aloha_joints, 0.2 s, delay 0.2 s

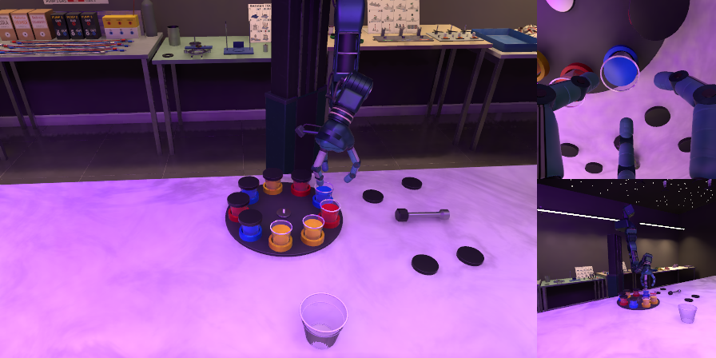R joints 47 10 114 -26 -91 -145, 306 -312 100, 0 0 -100, 0 100 0, 71, tips 0 -44 152, 38 22 153, -38 22 152. Torso joints 812. Base. Camera 855 -1058 671, -62 57 -54, 68 73 0
[0.817, 0.169, 1.984, -0.453, -1.597, -2.534, 0.48, 0.000, -0.044, 0.152, 0.038, 0.022, 0.153, -0.038, 0.022, 0.152, 0.812, 0.000, 0.000, 0.000]

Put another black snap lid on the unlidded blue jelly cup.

[0.587, 0.109, 2.113, -0.457, -1.662, -2.550, 0.49, 0.000, -0.043, 0.152, 0.039, 0.022, 0.153, -0.038, 0.022, 0.152, 0.812, 0.000, 0.000, 0.000]
